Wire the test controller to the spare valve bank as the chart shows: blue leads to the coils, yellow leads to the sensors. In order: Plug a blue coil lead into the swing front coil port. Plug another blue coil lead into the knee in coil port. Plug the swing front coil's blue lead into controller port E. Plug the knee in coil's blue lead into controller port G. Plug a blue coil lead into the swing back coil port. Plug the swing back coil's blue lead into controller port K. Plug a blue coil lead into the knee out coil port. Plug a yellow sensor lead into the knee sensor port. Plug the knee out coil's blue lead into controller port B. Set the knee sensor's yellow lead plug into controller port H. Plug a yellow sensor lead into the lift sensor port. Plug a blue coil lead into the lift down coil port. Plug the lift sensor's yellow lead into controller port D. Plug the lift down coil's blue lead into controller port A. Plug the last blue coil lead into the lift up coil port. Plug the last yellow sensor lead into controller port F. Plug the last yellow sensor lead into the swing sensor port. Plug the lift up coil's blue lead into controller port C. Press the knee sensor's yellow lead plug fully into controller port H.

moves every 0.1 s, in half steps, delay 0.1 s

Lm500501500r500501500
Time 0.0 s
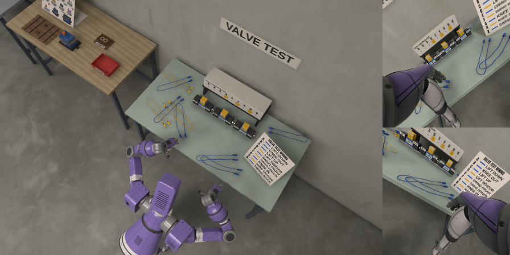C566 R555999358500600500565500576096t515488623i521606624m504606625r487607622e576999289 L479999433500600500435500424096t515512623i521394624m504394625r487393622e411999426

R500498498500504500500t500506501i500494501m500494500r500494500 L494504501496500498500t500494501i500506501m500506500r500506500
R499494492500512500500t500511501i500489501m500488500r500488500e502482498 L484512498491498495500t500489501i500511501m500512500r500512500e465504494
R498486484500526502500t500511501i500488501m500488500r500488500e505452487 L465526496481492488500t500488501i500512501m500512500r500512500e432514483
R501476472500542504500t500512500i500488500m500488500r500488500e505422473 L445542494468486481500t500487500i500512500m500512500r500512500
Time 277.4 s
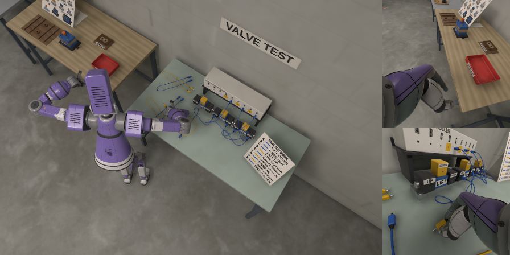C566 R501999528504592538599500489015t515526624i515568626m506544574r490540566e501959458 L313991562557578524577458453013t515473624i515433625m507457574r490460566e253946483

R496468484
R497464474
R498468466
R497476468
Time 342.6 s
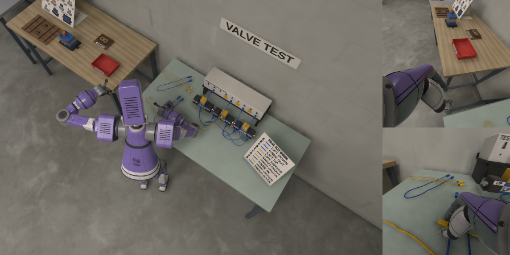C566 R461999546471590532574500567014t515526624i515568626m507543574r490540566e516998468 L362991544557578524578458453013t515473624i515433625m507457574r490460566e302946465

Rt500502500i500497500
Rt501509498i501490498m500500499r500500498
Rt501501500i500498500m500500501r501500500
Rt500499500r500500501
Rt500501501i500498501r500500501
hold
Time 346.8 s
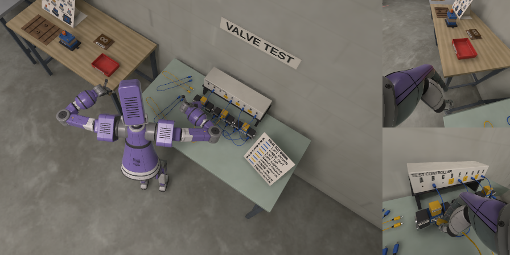C566 R524999522488590543599506515002t518534624i519557626m507545563r490543555e551955441 L362991544557578524578457453013t515473624i515433625m507457574r490460566e302946465

R614482458498530502500
R616486458498530502500e490394459
R615486462500532502500
R617490462500532502500
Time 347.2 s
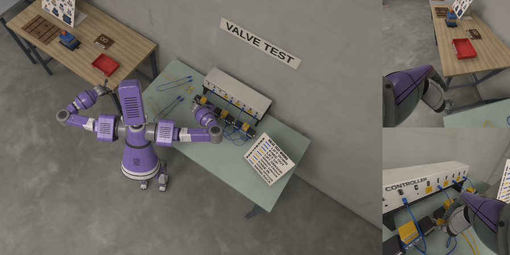C566 R548998514496590544599508493002t519534624i519557626m507545563r490543555e551929431 L361991544557578524578458453013t515473624i515433625m507457574r490460566e302946465

R622496457500532502500
R621500461500532504500
R619502465500532502500
R619506465500530502500
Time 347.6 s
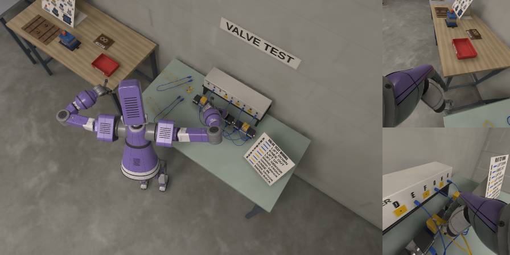C566 R574997506504590544595511470002t519534624i519557626m507545563r490543555e549919426 L361991544557578524578457453013t515473624i515433625m507457574r490460566e302946465

R621510461500532502500
R619514465500532502500
R616518474500530502500
R611522488500526500500
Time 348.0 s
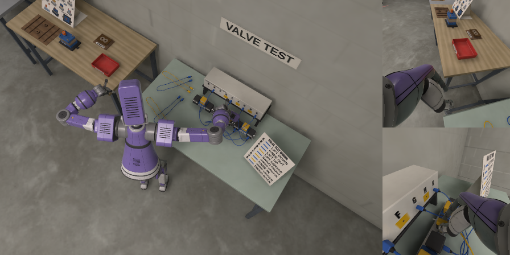C566 R599999499512590543586513450002t519534624i519557626m507545563r490543555e549921426 L361991544557578524578457453013t515473624i515433625m507457574r490460566e302946465

R600524499502522500500
R573522508500516500500
R546516513500510500500
R522508518
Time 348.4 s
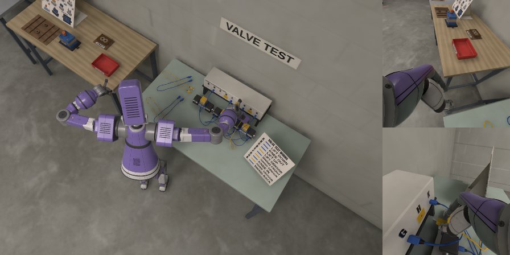C566 R618999499516590541578514439002t519534624i519557626m507545563r490543555e552935432 L362991544557578524578458453013t515473624i515433625m507457574r490460566e302946465

R512504519
R508504515
R507504513
R507502509
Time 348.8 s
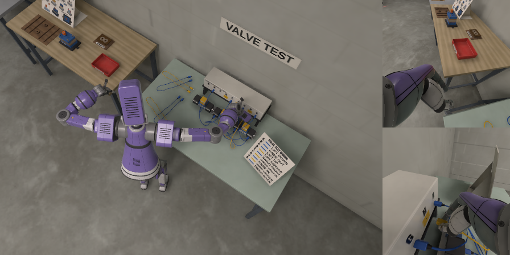C566 R621999502517589541577514438002t519534624i519557626m507545563r490543555e552943436 L361991544557578524578458453013t515473624i515433625m506457574r490460566e302946465

R505500508
hold
hold
hold
hold
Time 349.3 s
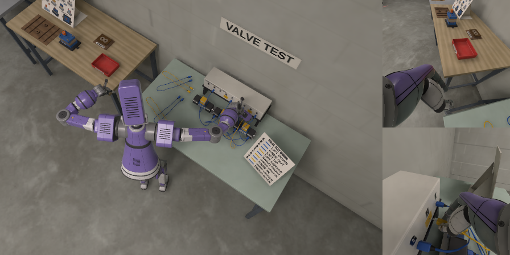C566 R622999504517589541577514438002t519534624i519557626m507545563r490543555e552946438 L362991544557578524578458453013t515473624i515433625m507457574r490460566e302946465

hold
R502500502496494502500
R506500503491488507500
R507500505493490507500
R507500507496494502500
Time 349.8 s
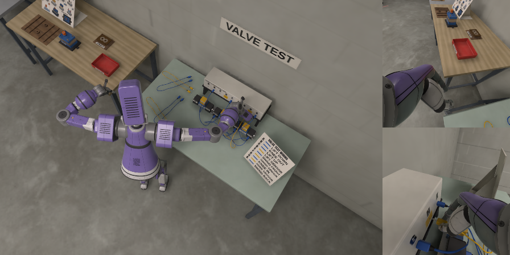C566 R623999504512591539580514441002t519534624i519557626m507545563r490543555e552947439 L362991544557578524578458453013t515473624i515433625m507457574r490460566e302946465

R507498507498498500500
R505500510
R505502510
R505502510
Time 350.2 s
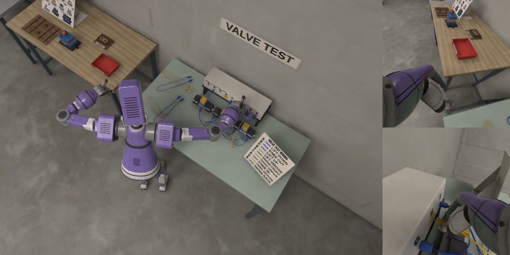C566 R624999506511592538581514442002t519534624i519557626m507545563r490543555e551950442 L361991544557578524578458453013t515473624i515433625m507457574r490460566e302946465

R505500508
R505500508
hold
R503502508
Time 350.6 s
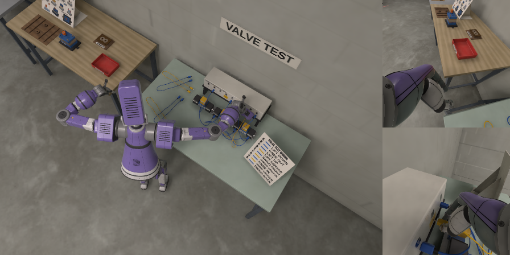C566 R624999506511592537580514442002t517534624i519557626m507545563r490543555e551952444 L361991544557578524578458453013t515473624i515433625m507457574r490460566e302946465

hold
hold
R496500502
R494500497
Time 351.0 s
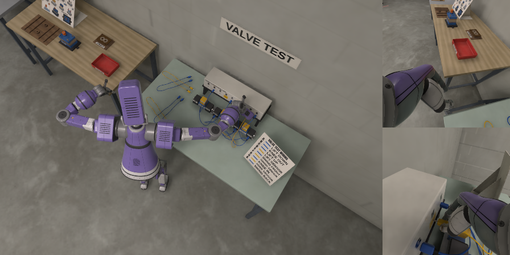C566 R624999506511592537580514442002t516534624i519557626m507545563r490543555e551952444 L361991544557578524578458453013t515473624i515433625m507457574r490460566e302946465

R491502493
R491502491
R491500489
R493500491
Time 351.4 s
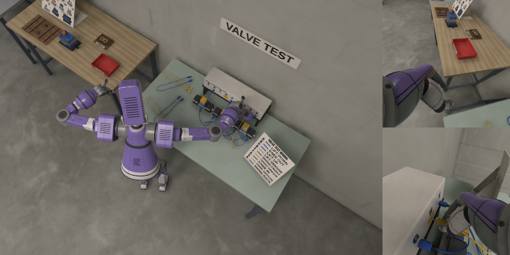C566 R623999505511592538581514442002t519534624i519557626m507545563r490543555e552949441 L361991544557578524578458453013t515473624i515433625m507457574r490460566e302946465

hold
R500500500
hold
hold
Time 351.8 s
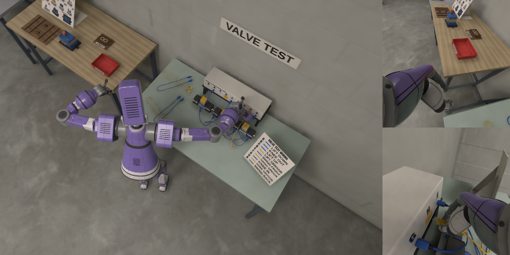C566 R622999504511592538581514442002t519534624i519557626m507545563r490543555e552948439 L362991544557578524578458453013t515473624i515433625m507457574r490460566e302946465

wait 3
R500498502502504498500
R500496504506508495500
R503498506506508497500
R505498506504504498500
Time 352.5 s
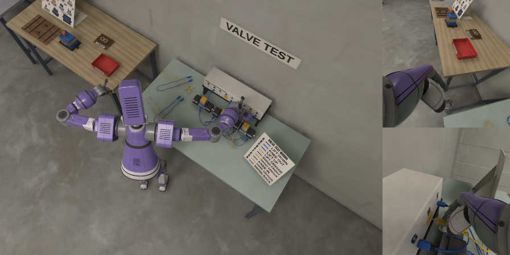C566 R622999504514591539579514440002t519534624i519557626m507545563r490543555e552948439 L362991544557578524578458453013t515473624i515433625m507457574r490460566e302946465

R505500508
R505498508
R505500508
R507500505
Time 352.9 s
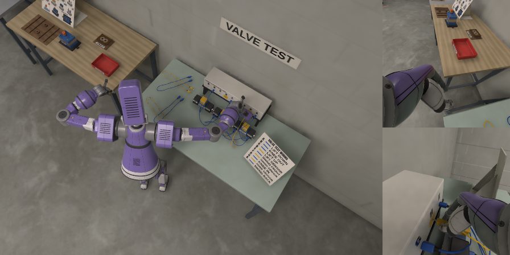C566 R623999506515590540578514439002t519534624i519557626m507545563r490543555e552949441 L362991544557578524578458453013t515473624i515433625m507457574r490460566e302946465

R507500507
R507500509
Rt506523491
hold
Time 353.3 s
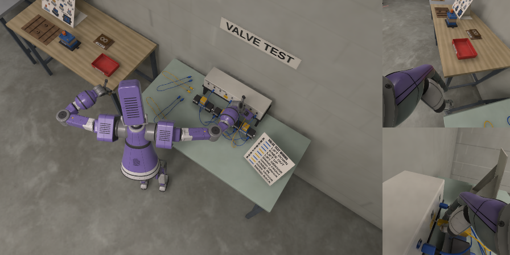C566 R624999506515591540578514439002t516535624i519557626m507545563r490543555e551951443 L361991544557578524578458453013t515473624i515433625m507457574r490460566e302946465

hold
R498500502
R494500497
R491500493
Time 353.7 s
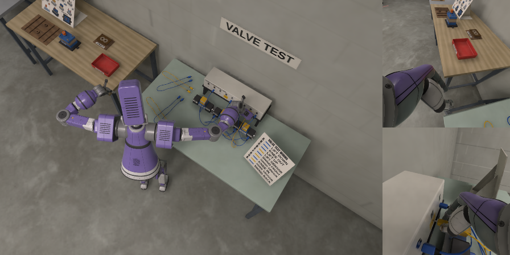C566 R624999506515590540578514439002t517534624i519557626m507545563r490543555e551951442 L361991544557578524578458453013t515473624i515433625m507457574r490460566e302946465

R491502491
R493500491
R495500492
R498500496
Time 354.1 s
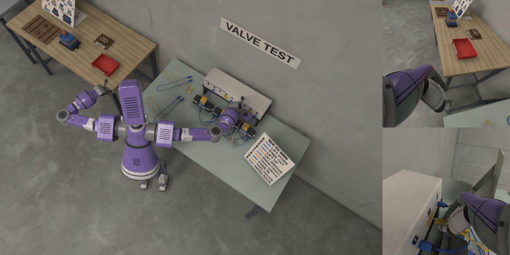C566 R622999504515590540578514439002t520534624i519557626m507545563r490543555e552948439 L361991544557578524578458453013t515473624i515433625m507457574r490460566e302946465

hold
hold
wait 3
R504502502494494505500
R506504503489488509500
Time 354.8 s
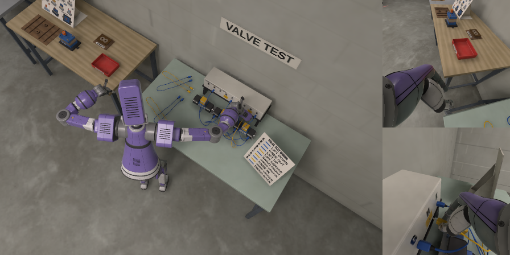C566 R622999504515590540578514439002t520534624i519557626m507545563r490543555e552947438 L362991544557578524578458453013t515473624i515433625m507457574r490460566e302946465

R505504506489490507500
R505502506494494505500
R505500508
R505500508
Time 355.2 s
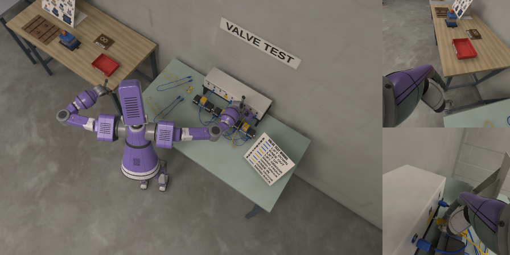C566 R623999505508593535581514444002t520534624i519557626m507545563r490543555e551951442 L362991544557578524578458453013t515473624i515433625m507457574r490460566e302946465

R505500510
R505500508
R505500508t501523491
R505500506
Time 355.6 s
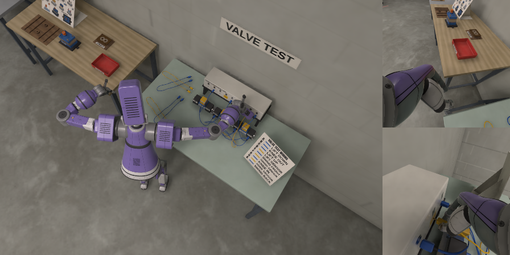C566 R624999506507593535581515444002t520534624i519557626m507545563r490543555e551953445 L362991544557578524578458453013t515473624i515433625m506457574r490460566e302946465

hold
hold
hold
R503502506t503527488i503473486
R503502508500502498500t503529487i503472485
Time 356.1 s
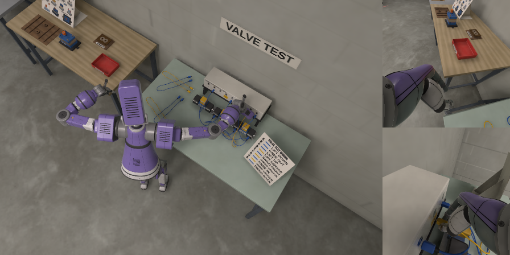C566 R624999507508593535581515444002t519534624i519557626m507545563r490543555e550953446 L362991544557578524578458453013t515473624i515433625m507457574r490460566e302946465

R503502510i504472486
R505502512500502500500i505473487
R505502512500502500500
R505502512500502500500
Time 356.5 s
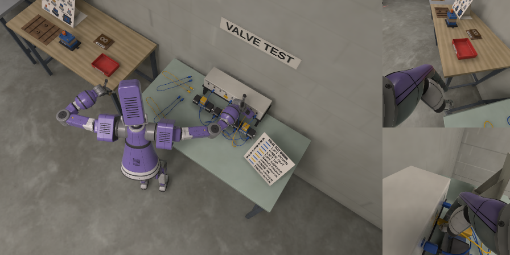C566 R625999508509593535581514443001t517535624i516557625m507545563r490543555e550955449 L361991544557578524578458453013t515473624i515433625m507457574r490460566e302946465

R505500514500502500500
R506500515
hold
Ri506471486
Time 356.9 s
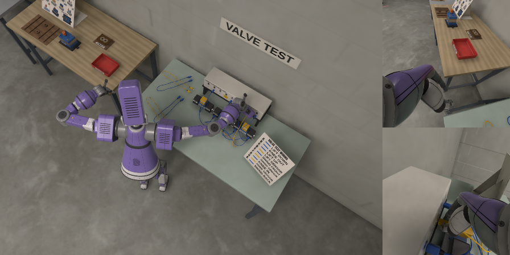C566 R626999508509594534580514441001t515535624i516558626m507545563r490543555e549955452 L361991544557578524578458453013t515473624i515433625m506457574r490460566e302946465

hold
hold
R499502508
R496502504t506521492i504478490
R496502504t501507498i501492498
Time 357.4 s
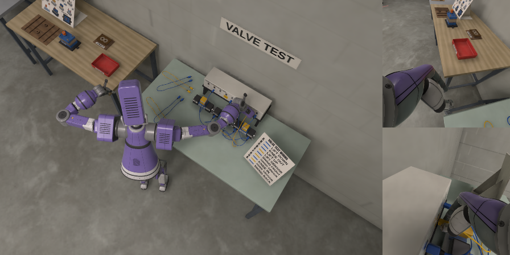C566 R626999508509594534580514441001t516536624i516558626m507545563r490543555e549955452 L361991544557578524578458453013t515473624i515433625m507457574r490460566e302946465

R498502504502500500500t499499500i499500500
R499502506502504500500t498499500i499501500
R498502502500508500500t499498500i500501499
R498502500500510500500t500497500i500501499
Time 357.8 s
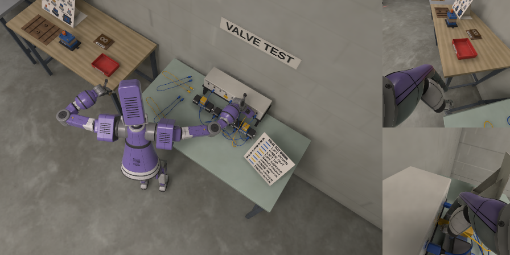C566 R625999509510593535579514440004t515534624i515561627m507545563r490543555e549955451 L361991544557578524578458453013t515473624i515433625m507457574r490460566e302946465

R498502500500510500500t500494500i499504499m500500502r500499502
Rt500493500i499507499r500499505
R500500500m500499507r500497506
Ri500503500m500497506r500498506
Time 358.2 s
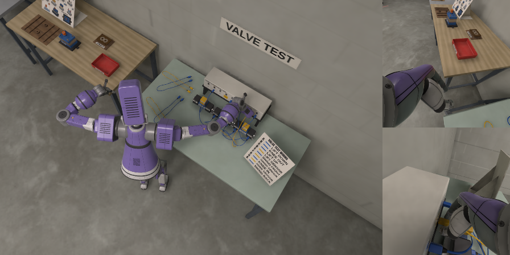C566 R625999509512593534575514436013t515528624i515566625m507545564r490542559e549956453 L361991544557578524578458453013t515473624i515433625m507457574r490460566e302946465

Rm499499507r500499505
Ri500499500m499500505r500500504
hold
Rt500502500i500497500m500500503
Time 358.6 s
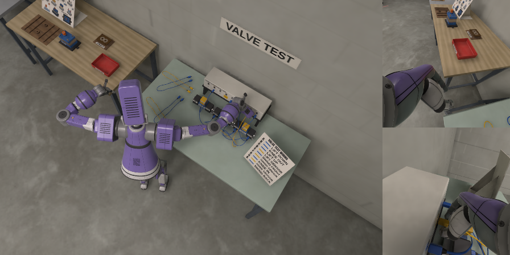C566 R625999509512593534575514436014t515526624i515568625m506543572r490540565e549956453 L362991544557578524578458453013t515473624i515433625m507457574r490460566e302946465

R500502500t500504500i500496500r500500501
Ri500496500
Rt500503500i500495500
Rt500503500i500495500
Ri500495500
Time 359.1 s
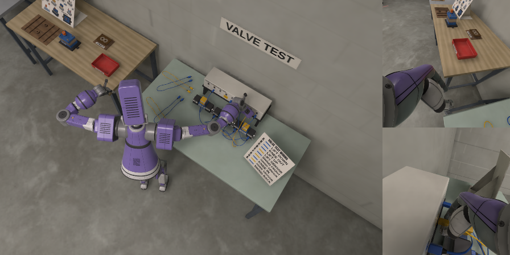C566 R625999509512593534575514436008t515530624i515564625m506543574r490540566e549956453 L362991544557578524578458453013t515473624i515433625m507457574r490460566e302946465

Rt500503500i501495500
Rt500503501i500499500
hold
Rt500504500i500501499
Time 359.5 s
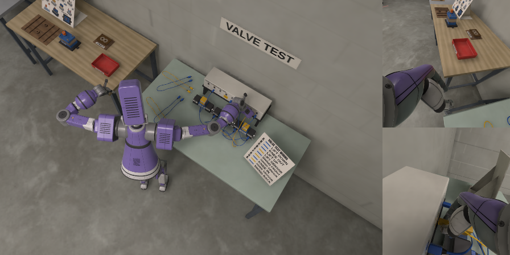C566 R625999509512593534575514436004t515533624i516561626m506543575r490540566e549956453 L362991544557578524578458453013t515473624i515433625m507457574r490460566e302946465

Rt500505498i501492498m500500499
Rt501515494i503481493m500500497r500500498
Rt503525489i505471488r500500497
Rt504528488i506471486m500500497
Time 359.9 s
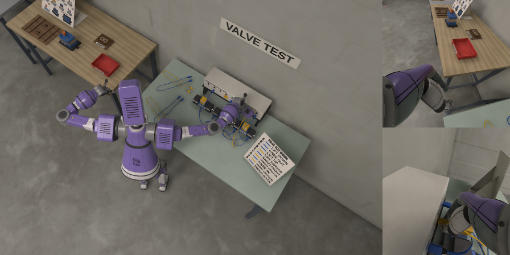C566 R625999509512593534575514436001t515535624i516560625m506543574r490540566e549956453 L362991544557578524578458453013t515473624i515433625m507457574r490460566e302946465

Rm500500497r500500497
R500498502m500500497r500500497
R502498504m500500497
R503498506m500500497r500500497
